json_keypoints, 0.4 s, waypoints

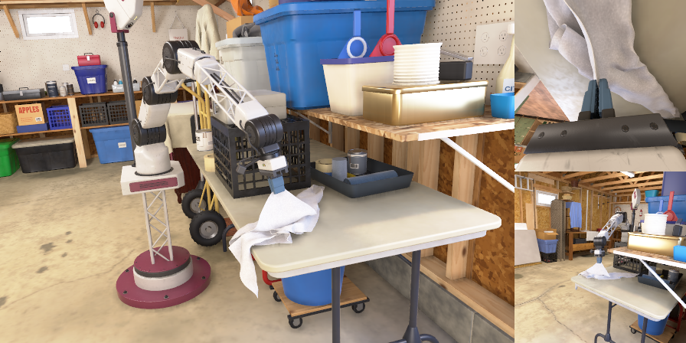R 378 -1115 869, 15 -13 -98, -18 97 -16, 3. Camera -2 -2274 1270, 25 93 -27, 96 -28 -6
{"arm": {"points": [359.6, -1099.1, 986.2, 379.9, -1126.0, 870.5, 375.8, -1103.9, 866.8]}}

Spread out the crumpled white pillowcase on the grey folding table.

{"arm": {"points": [339.0, -1045.8, 1049.7, 352.9, -1066.4, 931.6, 345.4, -1041.9, 929.3]}}
